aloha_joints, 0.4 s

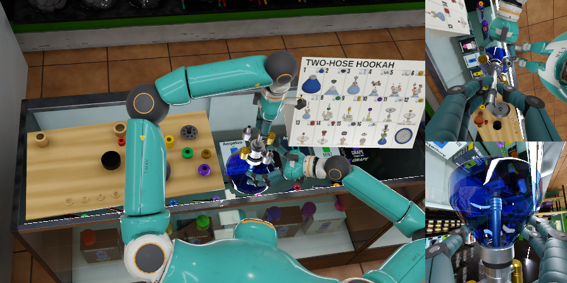R joints 62 56 -52 117 102 -36 -118, 408 32 87, 9 90 -42, -100 9 -2, 90, tips 0 -52 147, 12 61 148, -12 48 147. L joints 125 46 -76 86 -58 101 -104, 403 44 271, 1 0 -100, -99 -10 -1, 0, tips 0 7 144, 12 -12 147, -12 -6 145. Torso joints 487. Base. Camera -257 95 1190, 54 6 -84, 22 -97 7
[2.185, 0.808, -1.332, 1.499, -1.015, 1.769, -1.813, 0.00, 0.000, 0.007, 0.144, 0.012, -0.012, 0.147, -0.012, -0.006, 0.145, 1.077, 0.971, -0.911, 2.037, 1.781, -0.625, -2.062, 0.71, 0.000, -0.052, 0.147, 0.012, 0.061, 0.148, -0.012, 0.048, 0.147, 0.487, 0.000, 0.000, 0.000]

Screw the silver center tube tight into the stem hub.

[2.101, 0.786, -1.198, 1.494, -1.089, 1.848, -2.614, 0.00, 0.000, 0.005, 0.143, 0.012, -0.007, 0.145, -0.012, -0.005, 0.145, 1.074, 0.962, -0.921, 2.031, 1.775, -0.629, -2.067, 0.60, 0.000, -0.035, 0.146, 0.012, 0.047, 0.150, -0.012, 0.035, 0.147, 0.486, 0.000, 0.000, 0.000]
